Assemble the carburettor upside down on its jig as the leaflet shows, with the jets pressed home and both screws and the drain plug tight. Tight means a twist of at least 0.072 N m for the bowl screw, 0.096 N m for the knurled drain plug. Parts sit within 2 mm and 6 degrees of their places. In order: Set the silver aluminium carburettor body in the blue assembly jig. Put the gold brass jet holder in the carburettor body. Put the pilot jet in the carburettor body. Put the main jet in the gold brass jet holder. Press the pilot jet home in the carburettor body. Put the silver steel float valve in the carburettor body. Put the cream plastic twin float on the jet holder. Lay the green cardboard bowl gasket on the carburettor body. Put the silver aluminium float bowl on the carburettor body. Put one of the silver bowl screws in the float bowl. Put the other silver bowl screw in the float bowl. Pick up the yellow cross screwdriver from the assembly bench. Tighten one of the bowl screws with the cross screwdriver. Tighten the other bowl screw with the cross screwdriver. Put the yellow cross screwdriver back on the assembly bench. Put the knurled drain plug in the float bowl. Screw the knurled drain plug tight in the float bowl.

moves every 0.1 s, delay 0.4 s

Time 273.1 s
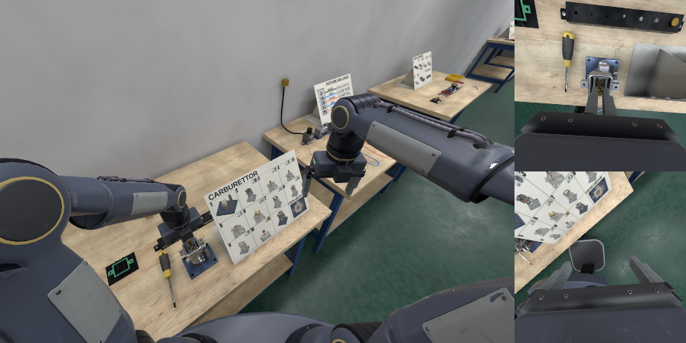C544 R547603337500600500600500506110e577537264 L445654327500600500580500560008e438537274

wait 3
L500501499
L500502499
L500503499
L500503500
hold
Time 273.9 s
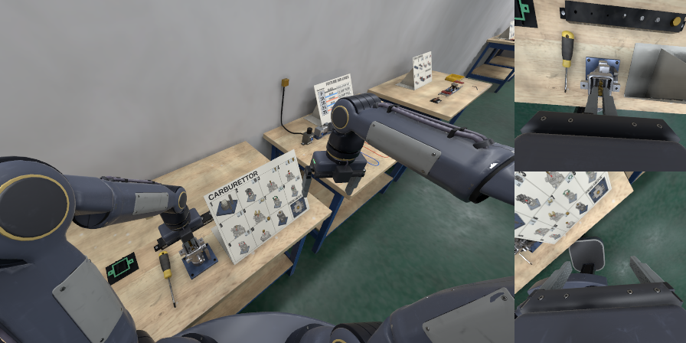C544 R547603337500600500600500506110e577537264 L445655327500600500580500560008e439537275

hold
hold
hold
hold
L500501499
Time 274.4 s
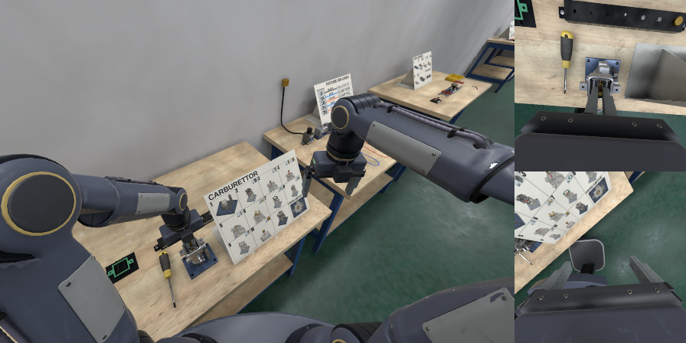C544 R547603337500600500600500506110e577537264 L445657327500600500580500560008e439538277

L499502499
L499503499
L500504499
hold
hold
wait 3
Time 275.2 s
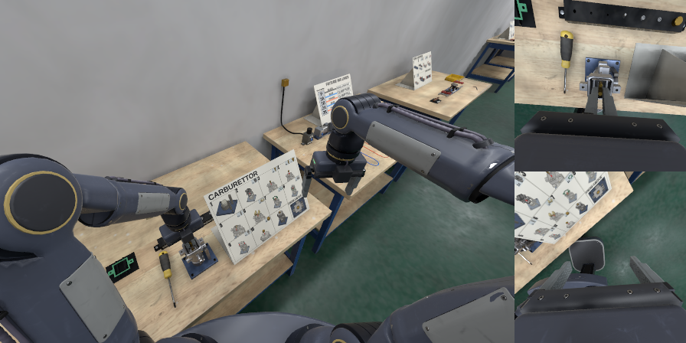C544 R547603337500600500600500506110e577537265 L445657327500600500580500560008e439538277

L499506499
L500507499
L500508499
L500510499
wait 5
L500508499
L500506499
L500504499
L500501499
L500499499
L500498499
